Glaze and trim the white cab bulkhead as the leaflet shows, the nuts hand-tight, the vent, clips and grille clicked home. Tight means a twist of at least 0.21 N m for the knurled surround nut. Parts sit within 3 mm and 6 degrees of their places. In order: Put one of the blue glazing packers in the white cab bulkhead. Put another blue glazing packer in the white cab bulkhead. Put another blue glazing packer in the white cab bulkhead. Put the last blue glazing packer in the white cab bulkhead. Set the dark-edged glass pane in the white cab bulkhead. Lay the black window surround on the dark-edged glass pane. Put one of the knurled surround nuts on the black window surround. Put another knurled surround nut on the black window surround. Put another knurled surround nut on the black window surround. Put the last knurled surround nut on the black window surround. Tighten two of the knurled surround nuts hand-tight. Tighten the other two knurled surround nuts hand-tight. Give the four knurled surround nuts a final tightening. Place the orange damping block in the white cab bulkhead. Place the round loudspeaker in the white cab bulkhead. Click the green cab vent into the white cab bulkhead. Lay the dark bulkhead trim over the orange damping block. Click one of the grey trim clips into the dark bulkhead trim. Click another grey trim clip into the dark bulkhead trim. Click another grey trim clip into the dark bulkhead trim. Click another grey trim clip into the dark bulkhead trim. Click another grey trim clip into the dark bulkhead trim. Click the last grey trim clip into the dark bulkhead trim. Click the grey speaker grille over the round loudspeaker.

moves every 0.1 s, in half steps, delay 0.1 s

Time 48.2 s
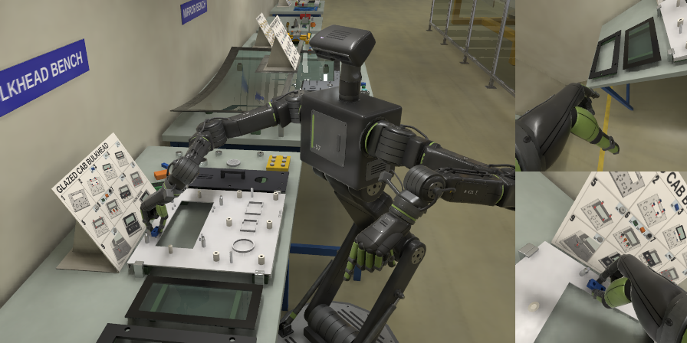C526 R416695559500600500401500517003t518534624i517559626m506545562r490543556l478542551e455646632 L555662462500600499591501540071t515513623i516396624m506457574r490460566l479461560e646632499

R502494501
R503492503
R502492501
R500494503
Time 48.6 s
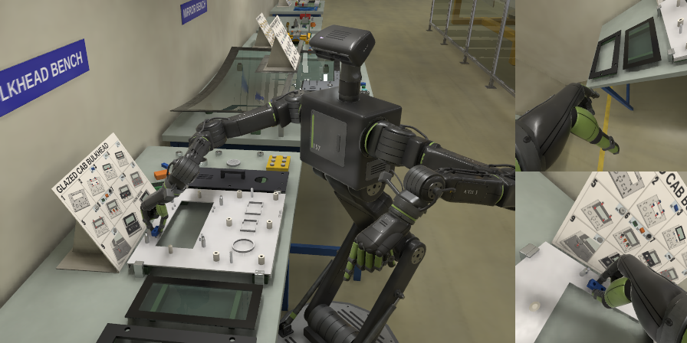C526 R417694559500600500401500516003t517534624i517558626m506545562r490543556l478542551e455646631 L555662462500600499591501541071t515513623i516396624m506457574r490460566l479461560e646632499

hold
hold
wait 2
R500498503500496500500
R502500504500490500500
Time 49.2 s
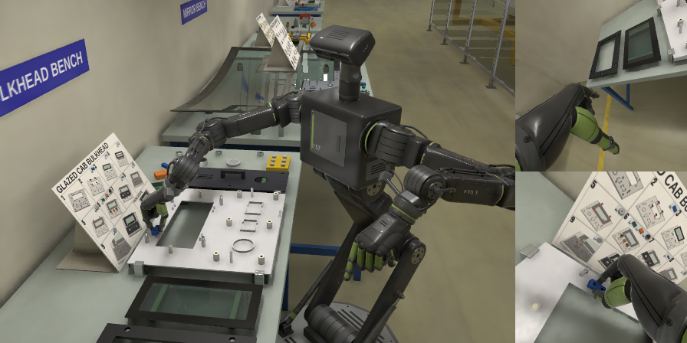C526 R417694559500600500401500517003t517534624i517558626m506545562r490543556l478542551e455646631 L555662462500600499591501541071t515513623i516396624m506457574r490460566l479461560e646632499

R502500504500488500500
R502500504
R503500503
R503502503
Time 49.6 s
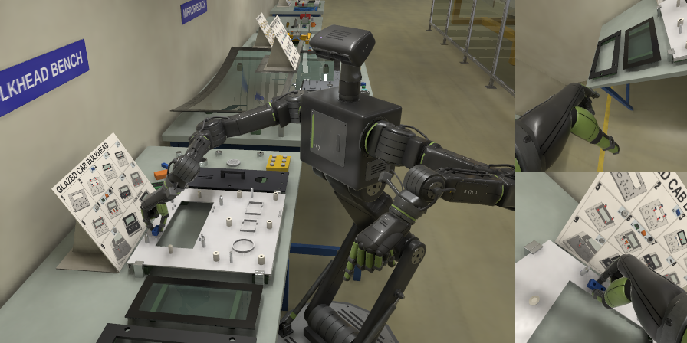C526 R417694559500600500401500510003t517534624i517558626m506545562r490543556l478542551e455646633 L555662462500600499591501541071t515513623i516396624m506457574r490460566l479461560e646632499

R503502503
R500500506
R498500506
R495500503
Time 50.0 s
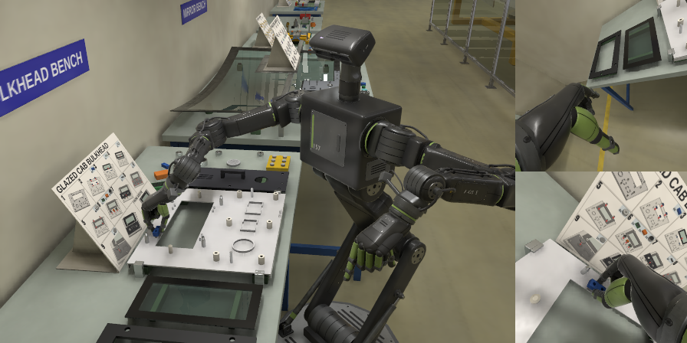C526 R417695560500600500401500510003t517534624i517558626m506545562r490543556l478542551e455646634 L555662462500600500591501541071t515513623i516396624m506457574r490460566l479461560e646632499

R494500500
R500500497
R503500500
R503500503
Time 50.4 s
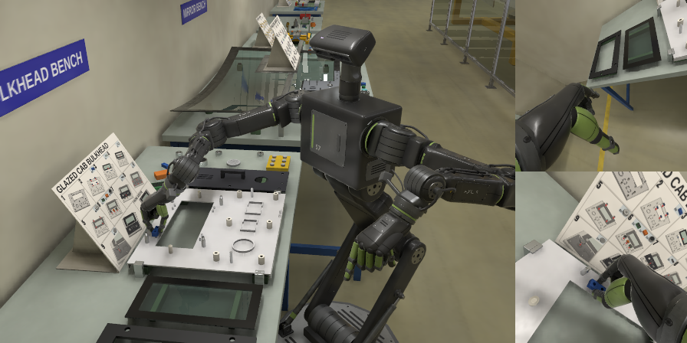C526 R416695559500600500401500510003t517534624i517558626m506545562r490543556l478542551e455647633 L556662462499600499591501541071t515513623i516396624m506457574r490460566l479461560e646632499

R503502505t501525490
R502502504
R500504503
R500506503
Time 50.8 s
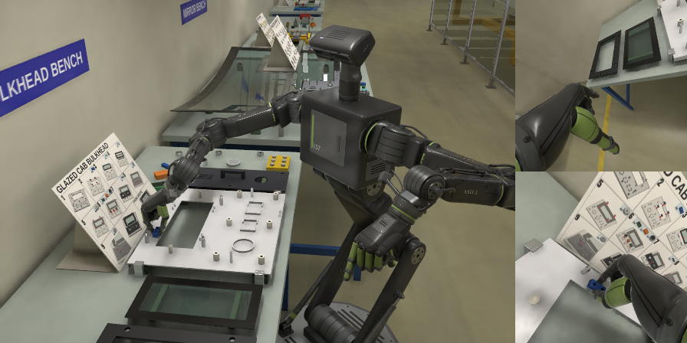C526 R417696559500600500401500510003t517534624i517558626m506545562r490543556l478542551e455647633 L555662462500600499591501540071t515513623i516396624m506457574r490460566l479461560e646632499

R500506503
R500504503
R500504503
hold
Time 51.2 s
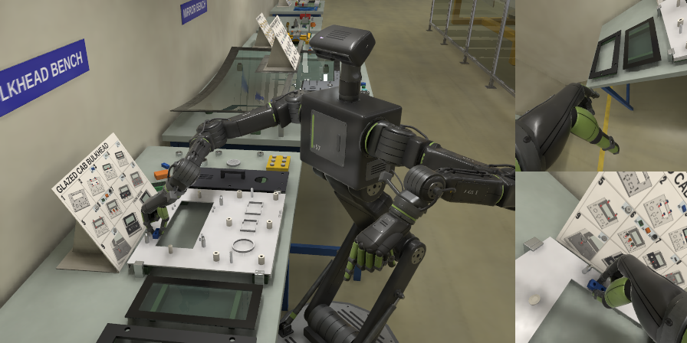C526 R417697559500600500401500510003t516534624i517558626m506545562r490543556l478542551e455648633 L555662462500600499591501541071t515513623i516396624m506457574r490460566l479461560e646632499

hold
R500498503
hold
hold
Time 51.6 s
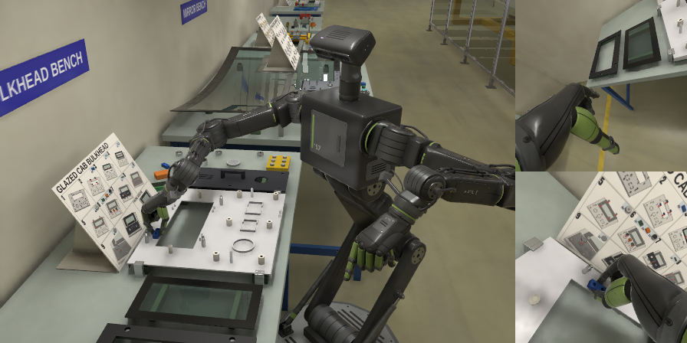C526 R417697559500600500401500510003t516534624i517558626m506545562r490543556l478542551e455648633 L555662462500600499591501541071t515513623i516396624m506457574r490460566l479461560e646632499

hold
hold
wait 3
Rt501520493i503478491
Rt500508498i501491497
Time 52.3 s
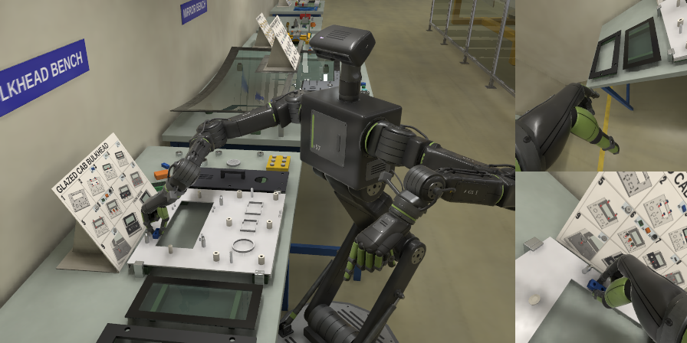C526 R417697559500600500401500510003t516534624i517558626m506545562r490543556l478542551e455648633 L555662462500600499591501540071t515513623i516396624m506457574r490460566l479461560e646632499

R500502503t500499500i499501500
Rt499498500i497503500
Rt500496500i499505500
R502500501t499490499i498512499m500499505r500499502l500499501
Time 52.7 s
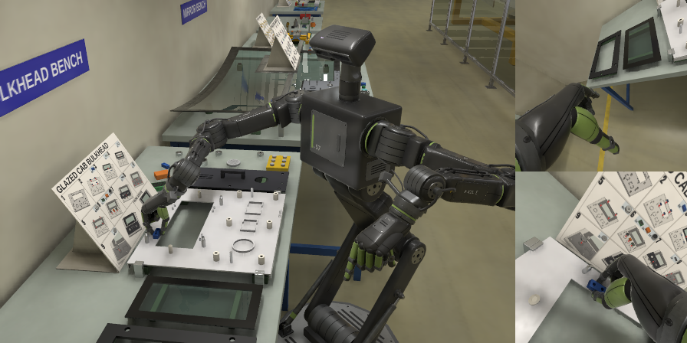C526 R417697559500600500401500510007t517531625i517560626m506545562r490543556l478542551e455648633 L555662462500600499591501541071t515513623i516396624m506457574r490460566l479461560e646632499

Ri498513499m500499506r500498506l500498505
Rt499495499i497512499m500500506r500499504l500499504
Rt499499500i498507500m500500506r500497504l500500504
Ri499502500m500500505r500498504l501499504
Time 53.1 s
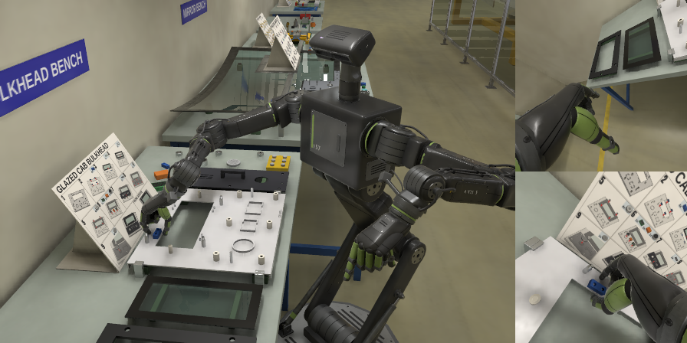C526 R417698559500600500401500510021t516522624i515574625m506544569r490542560l478540555e455648633 L555662462500600499591501541071t515513623i516396624m506457574r490460566l479461560e646632499

R500496503i500498501m500499504l501499504
R500492503i501496501m500500502
R499488504t500501500r500500502
R501470508i501497500m500500501r500501502
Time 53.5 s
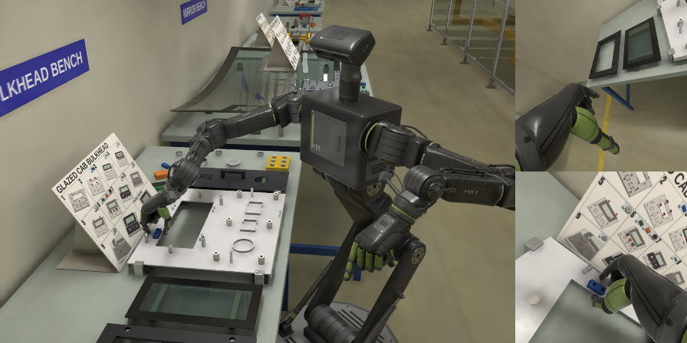C526 R417697559500600500401500510020t515523624i515573626m506543573r490539564l479539559e455648633 L555662462500600499591501540071t515513623i516396624m506457574r490460566l479461560e646632499

R501450517i500498500
R502446544500502500500
R503454574500506500500
R503474595498510499500
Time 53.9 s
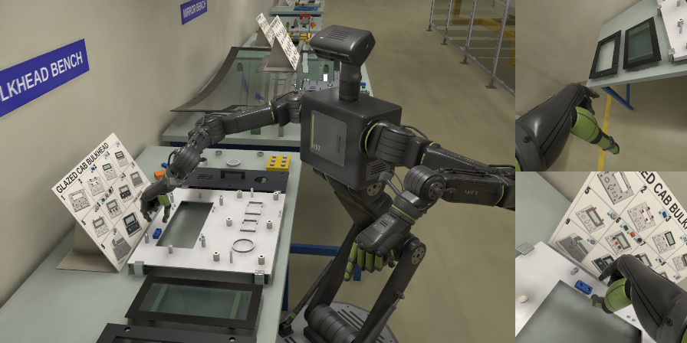C526 R417688566499600500401499511019t515523624i515571626m506543574r490540566l479539559e454645638 L555662462500600500591501540071t515513623i516396624m506457574r490460566l479461560e646632499

R502492605498510499500e498496588
R506500610501510498500e504496596
R509500613501510498500e510492596
R510500611501510498500
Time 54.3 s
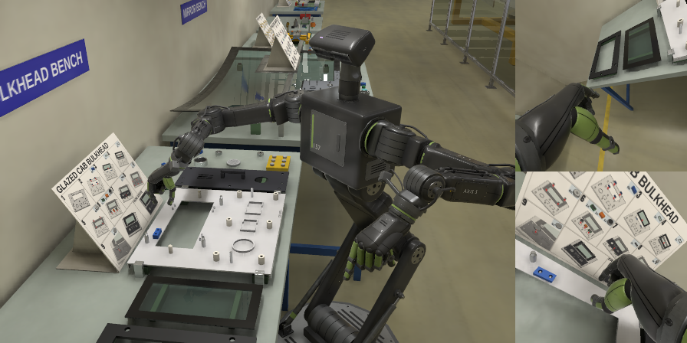C526 R418686588500600500402500519018t515523624i515571626m506543574r490540566l479539559e453643657 L555662462499600499591501541071t515513623i516396624m506457574r490460566l479461560e646632499

R508498610500510500500
R508498607500510500500
R508498607501510498500
R508498607501510498500
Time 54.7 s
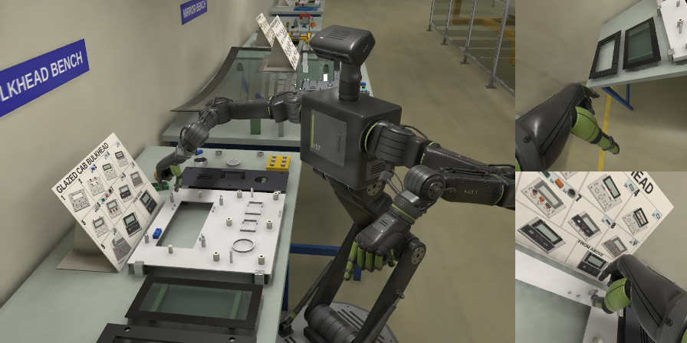C526 R420686612500600500403500526018t515523624i515571626m506543574r490540566l479539559e459642679 L555662462500600499591501540071t515513623i516396624m506457574r490460566l479461560e646632499

R511500610501510498500
R511498607500510500500
R507498606500510500500
R507498606500510500500
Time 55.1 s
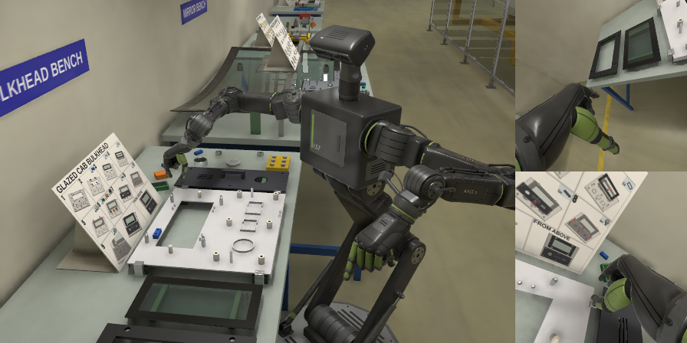C526 R422686635500600500406500534018t515523624i515571626m506543574r490540566l479539559e469637698 L555662462500600499591501540071t515513623i516396624m506457574r490460566l479461560e646632499

R507498606500510500500
R507498606500510500500
R507498609500512497500
R506496610500512497500
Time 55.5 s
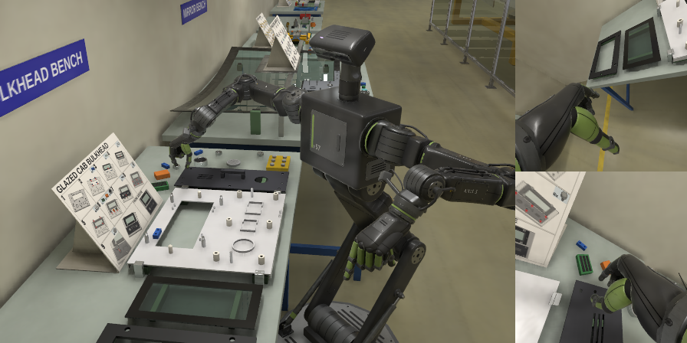C526 R423686659500600500409500541018t515523624i515571626m506543574r490540566l479539559e484628712 L555662462500600499591501540071t515513623i516396624m506457574r490460566l479461560e646632499

R504494609500510500500e572466538
R505498605502510501500
R505500602500510500500
R505500602500510500500
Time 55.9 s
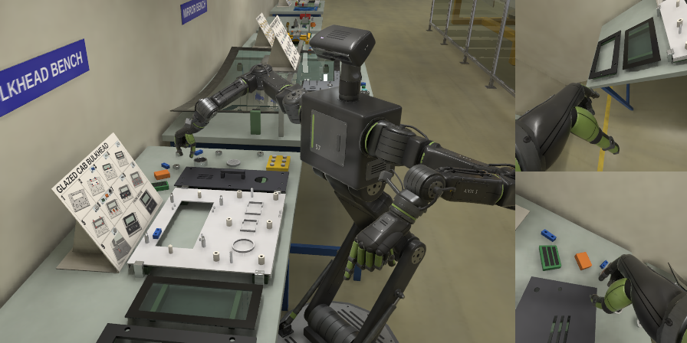C526 R424685682500600500412500548018t515523624i515571626m506543574r490540566l479539559e499620721 L556662462499600499591501541071t515513623i516396624m506457574r490460566l479461560e646632499

R505500605500510500500
R507498606500510500500
R508496604500510500500e545486509
R508496604502510501500e539492507
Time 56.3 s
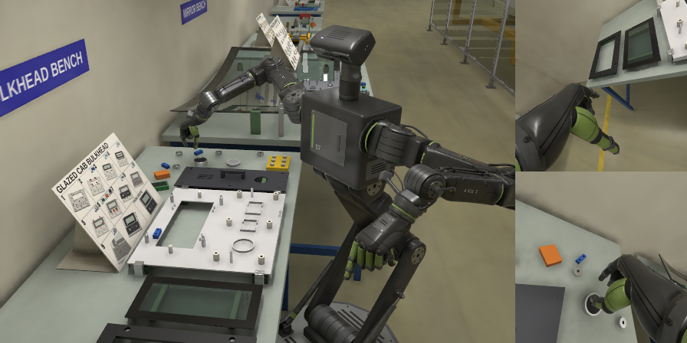C526 R426685705501600500416501554018t515523624i515571626m506543574r490540566l479539559e511614724 L556661462499600499591501541071t515513623i516396624m506457574r490460566l479461560e646632499

R506500603502510501500
R505506602500512500500
R502514599500512500500
R501540575501508498500
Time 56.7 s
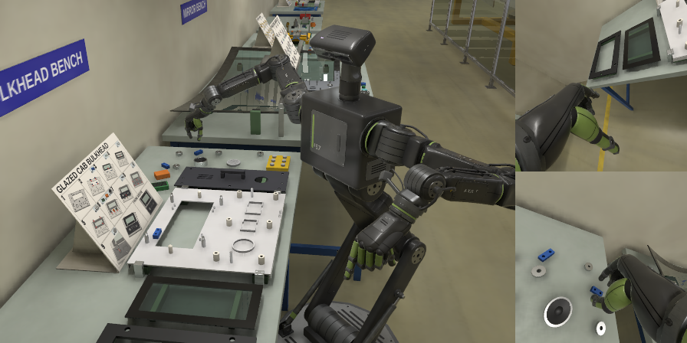C526 R427686728500600499421501561018t515523624i515571626m506543574r490540566l479539559e518612725 L556661462499600499591501541071t515513623i516396624m506457574r490460566l479461560e646632499

R500564550
R500562521
R500546506502500501500
R500524500
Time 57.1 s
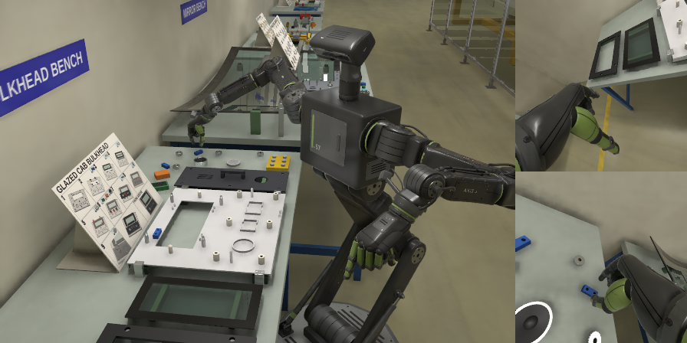C526 R427698738501600500422501563018t515523624i515571626m506543574r490540566l479539559e515614725 L555661463499600499591501540071t515513623i516396624m506457574r490460566l479461560e646632499

R500506497
hold
hold
hold
hold
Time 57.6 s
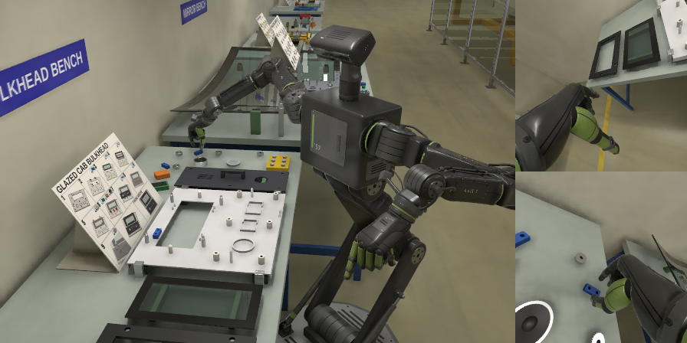C526 R427700738500600500422500563018t515523624i515571626m506543574r490540566l479539559e514615725 L556661463499600499591501540071t515513623i516396624m506457574r490460566l479461560e646632499

hold
R498498496
hold
R498498496
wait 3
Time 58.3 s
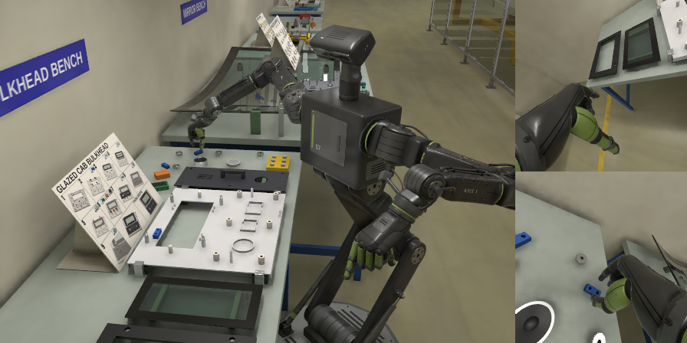C526 R427700737500600500422500563018t515523624i515571626m506543574r490540566l479539559e513615725 L556661462499600499591501540071t515513623i516396624m506457574r490460566l479461560e646632499

R503512500
R504524501
R503524503
R500518500
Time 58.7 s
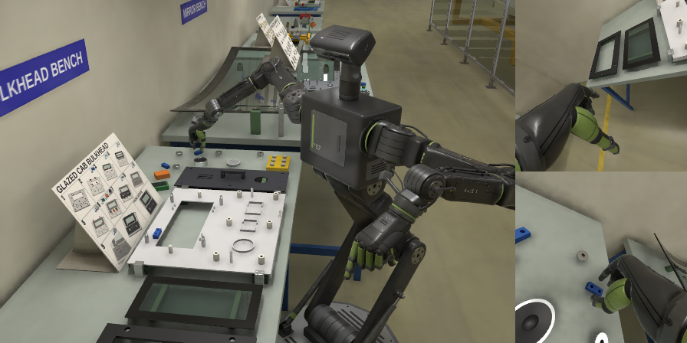C526 R428704738501600500422500563018t515523624i515571626m506543574r490540566l479539559e513616725 L556661462499600499591501540071t515513623i516396624m506457574r490460566l479461560e646632499

R500514500
R500508500
hold
R500500497
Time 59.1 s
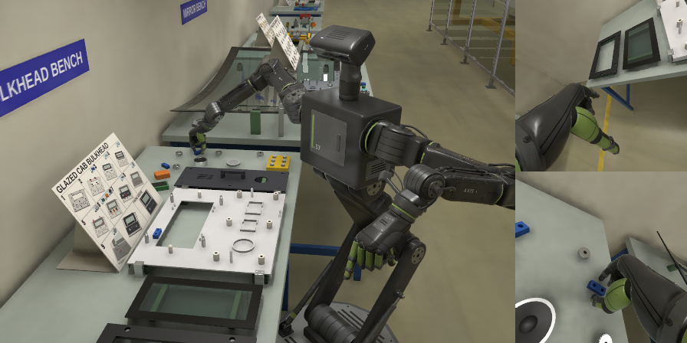C526 R428707738501600500422500563018t515523624i515571626m506543574r490540566l479539559e511617725 L556661463499600499591501541071t515513623i516396624m506457574r490460566l479461560e646632499

hold
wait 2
Rt500504500i500494500
hold
Rt500504500i500494499
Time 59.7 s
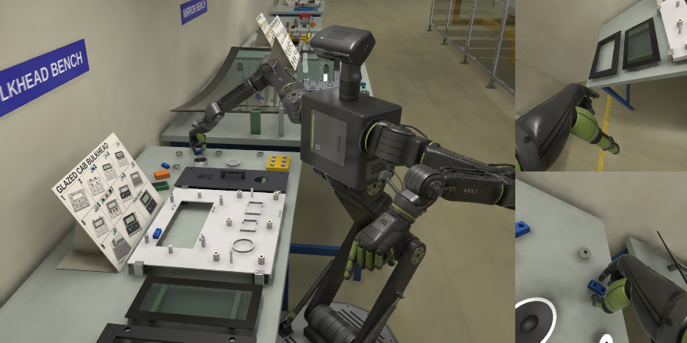C526 R428707738501600500422500563017t515524624i515569626m506543574r490540566l479539559e511617725 L556661463499600499591501541071t515513623i516396624m506457574r490460566l479461560e646632499

Rt500504500i501494499
Ri501495500
Rt500504500i500497500
Rt500504500i500496500
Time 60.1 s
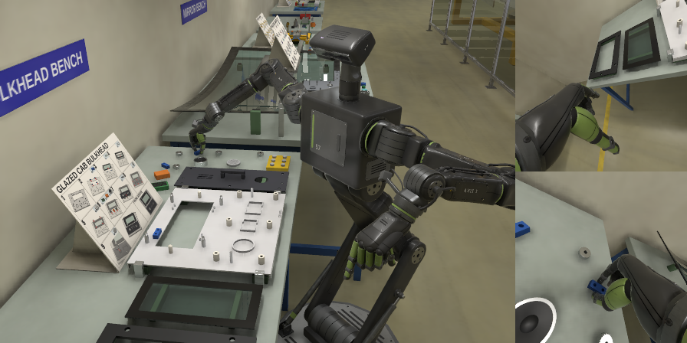C526 R428707738501600500422500563008t515529624i516561625m506543574r490540566l479539559e511617725 L556661463499600499591501541071t515513623i516396624m506457574r490460566l479461560e646632499

Rt500504500i500496500
Rt500502499i500498499
Rt500508498i501492497m500500498r500500498l500500499
Rt501514495i502486494m500500497r500500497l501500497
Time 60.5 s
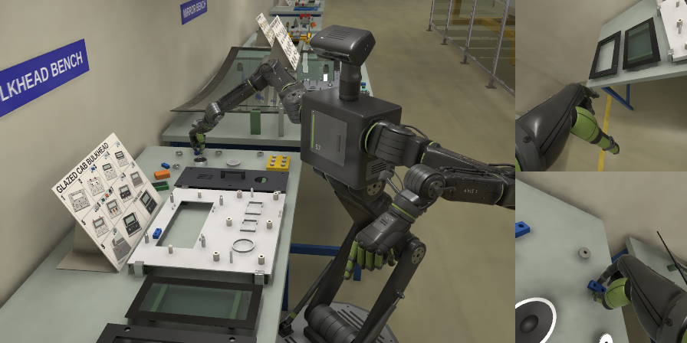C526 R428707738500600500422500563005t515531624i516559625m506543574r490540566l479539559e511617725 L556661462499600499591501541071t515513623i516396624m506457574r490460566l479461560e646632499

Rt501516494i502485494m500500497r500500497
Rt502516495i503485495m500500497r500500497l501501497
Rm500500497r500500497
Rm500500497r500500497l500500498
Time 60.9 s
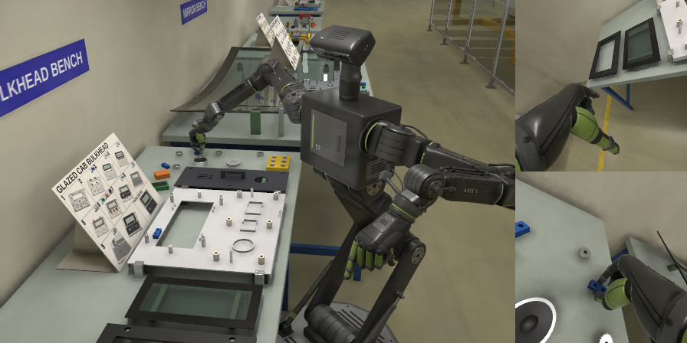C526 R428707738501600500422500563003t515533624i516558625m507544570r490540562l479540556e511617725 L556661463499600499591501541071t515513623i516396624m506457574r490460566l479461560e646632499

Rm500500497r500500497l500500498
R500496500
R498492499m500500497r500501497l500501498
R498478499e513500503
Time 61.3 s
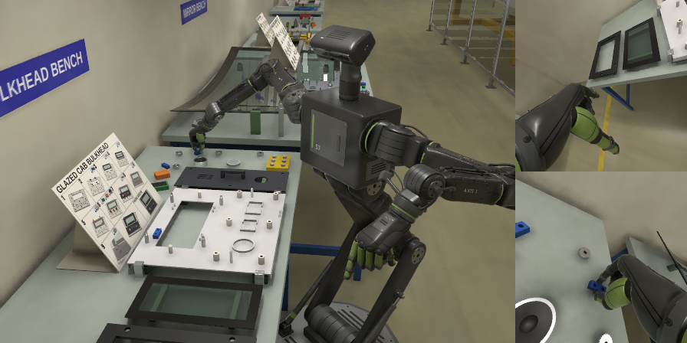C526 R428706738500600500422500563003t515533624i517559625m507544567r490540559l479540553e511617725 L556661463499600499591501541071t515513623i516396624m506457574r490460566l479461560e646632499

R501456498i501484494m500500497l500501498
R500428500m500501498r500501499
R498404499
R496394489500500500500
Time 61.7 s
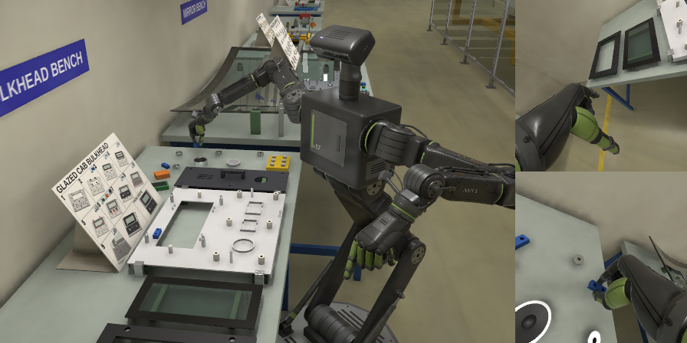C526 R428695738500600500422500563003t515533624i516558625m507544564r490541557l478541551e516615725 L555661463500600499591501540071t515513623i516396624m506457574r490460566l479461560e646632499

R497394473m500501499r499501499l500501500
R497418448500496500500
R497450418500490500500
R495478398500486500500e494504500
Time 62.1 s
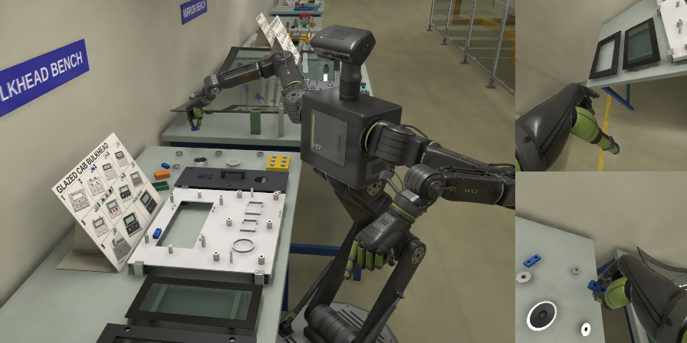C526 R428675730500600500421500561004t515533624i516558625m507546563r490542556l478542551e521609725 L556661463499600499591501541071t515513623i516396624m506457574r490460566l479461560e646632499

R495492393500486500500
R496498388498486499500
R496500388498488499500
R494500387500488500500
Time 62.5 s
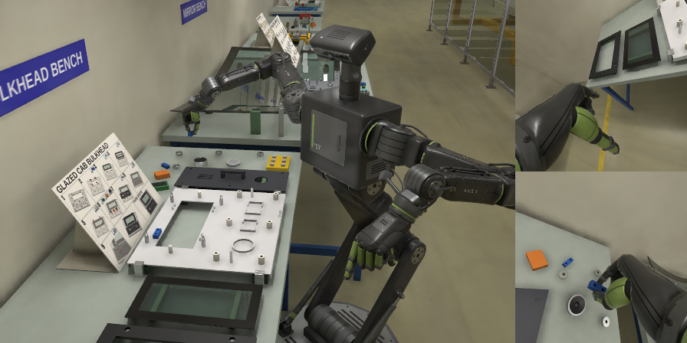C526 R427673706500600500415500553004t515533624i516558625m507546563r490542556l478542551e518610725 L556661462500600499591501541071t515513623i516396624m506457574r490460566l479461560e646632499

R491500387500488500500
R491500387498486499500
R493500388498486499500
R493500391500488500500
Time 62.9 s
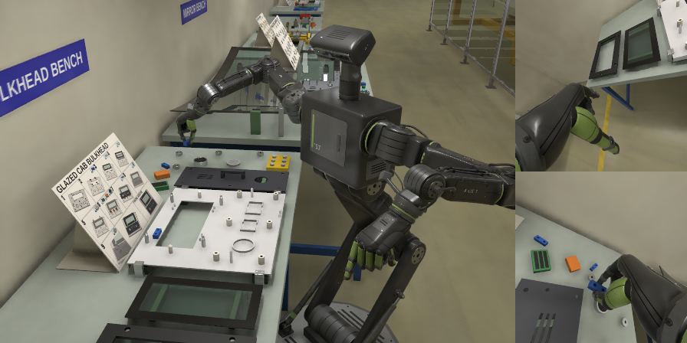C526 R425673682500600500410500544004t515533624i516558625m507546563r490542556l478542551e506614723 L556662462500600499591501541071t515513623i516396624m506457574r490460566l479461560e646632499

R494500390500488500500
R494500390500488500500
R494502390500486500500
R495504393500486500500
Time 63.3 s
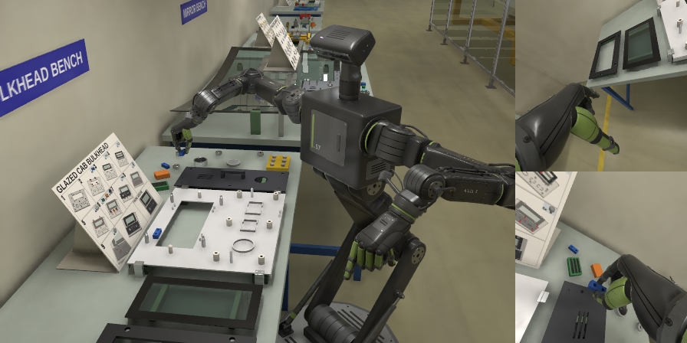C526 R424673658500600500407500536004t515533624i516558625m507546563r490542556l478542551e489623716 L555662462500600499591501541071t515513623i516396624m506457574r490460566l479461560e646632499

R497502390500488500500
R499500388498488499500e425546425
R500498387500488500500
R500498387500486500500
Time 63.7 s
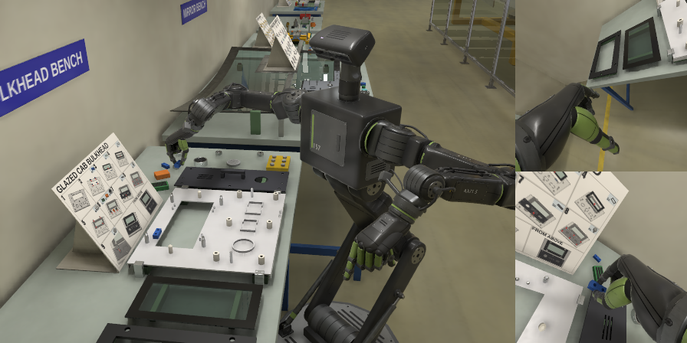C526 R423674633500600500404500527004t515533624i516558625m507546563r490542556l478542551e472635702 L555662462500600499591501541071t515513623i516396624m506457574r490460566l479461560e646632499

R499500388500486500500
R496508394499488502500
R497524402499488502500
R497548426500490500500
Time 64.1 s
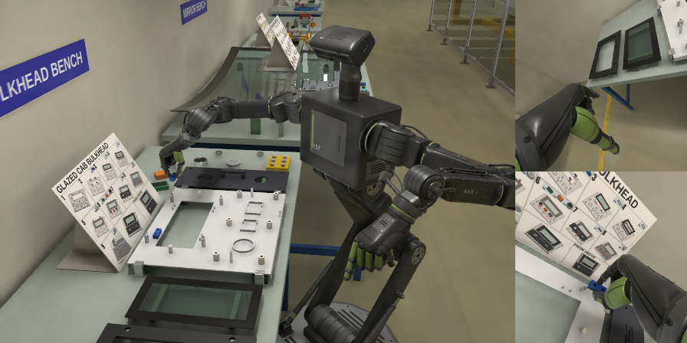C526 R423675609500600500402500518004t515533624i516558625m507546563r490542556l478542551e460642681 L555662462500600499591501541071t515513623i516396624m506457574r490460566l479461560e646632499

R499572462
R500576487
R502560501
R503536503
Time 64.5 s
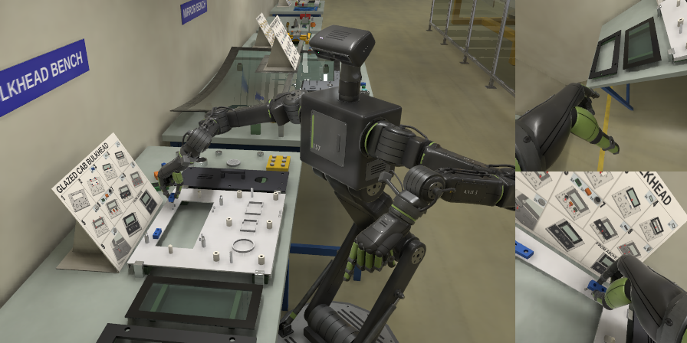C526 R422690601500600501401500514004t515533624i516558625m507546563r490542556l478542551e458650673 L555662462500600499591501540071t515513623i516396624m506457574r490460566l479461560e646632499

R503514503
hold
R500498503
hold
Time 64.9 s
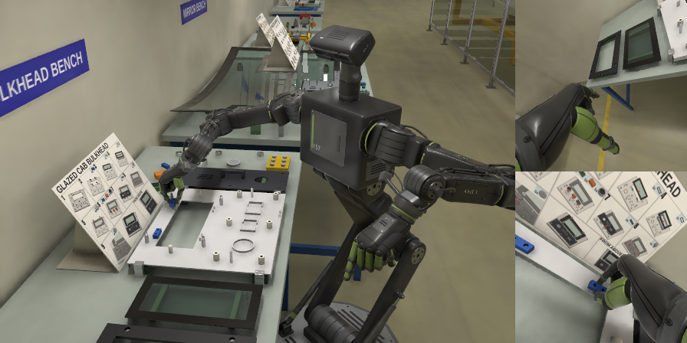C526 R423693601500600501401500514004t515533624i516558625m507546563r490542556l478542551e459652673 L555662462500600499591501541071t515513623i516396624m506457574r490460566l479461560e646632499

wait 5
R502498504
hold
R502498504
hold
hold
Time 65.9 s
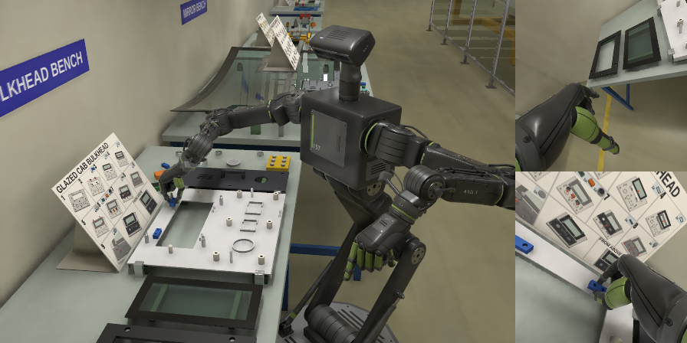C526 R423693601500600501401500514004t515533624i516558625m507546563r490542556l478542551e459652673 L555662462500600499591501540071t515513623i516396624m506457574r490460566l479461560e646632499

hold
R500500503e499494502
R500502503500502500500
R500502503
R502506501
R499504502
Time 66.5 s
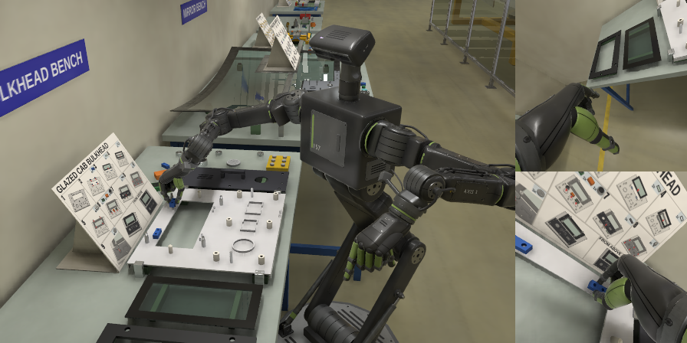C526 R423694601500600501401500515004t515533624i516558625m507546563r490542556l478542551e459651673 L555662462500600499591501540071t515513623i516396624m506457574r490460566l479461560e646632499

R497502500
R500500500
R504500501
R506500505
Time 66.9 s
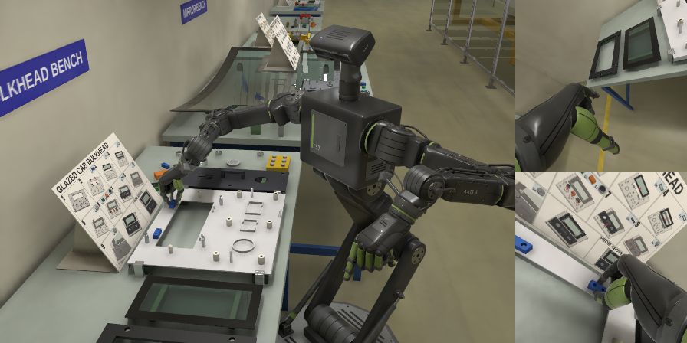C526 R422695601500600501401500515004t515533624i516558625m507546563r490542556l478542551e459651673 L555662462500600499591501541071t515513623i516396624m506457574r490460566l479461560e646632499

R503500508
R499500507
R496502505
R497502503
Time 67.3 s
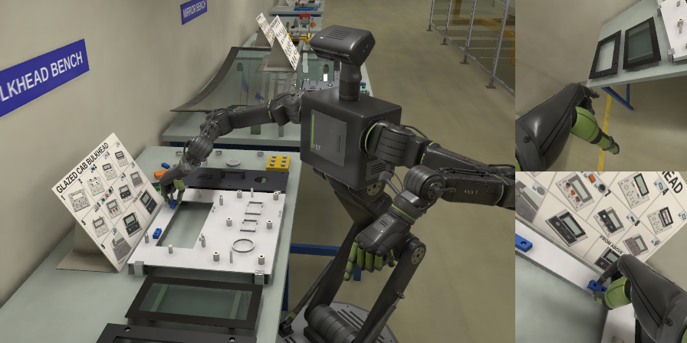C526 R423695601500600501401500515004t516533624i516558625m507546563r490542556l478542551e459651674 L555662462500600499591501541071t515513623i516396624m506457574r490460566l479461560e646632499

R500500500
R502500501
R503504503
R503506503
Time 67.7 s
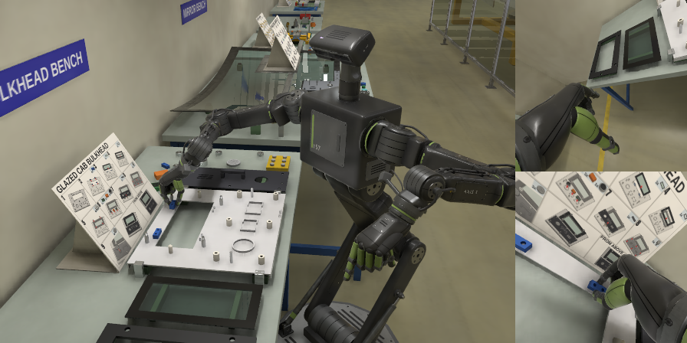C526 R422696601500600501401500515004t516533624i516558625m507546563r490542556l478542551e459652673 L555662462500600499591501541071t515513623i516396624m506457574r490460566l479461560e646632499

R500506503
R500504503
R500502503
hold
